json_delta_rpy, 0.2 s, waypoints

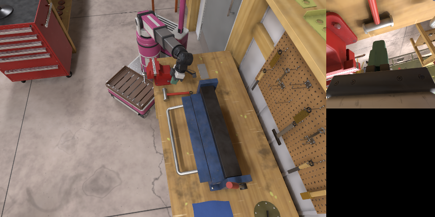R 425 630 140, 36 -15 -92, 69 70 16, 0. Camera 1074 1044 1168, -39 -30 -87, -60 80 -1

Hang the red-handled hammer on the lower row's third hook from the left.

{"arm": {"position": {"x": -0.9, "y": 3.0, "z": -18.3}, "rotation": {"roll": 0.7, "pitch": 0.6, "yaw": 0.0}, "grip": 0.43}}
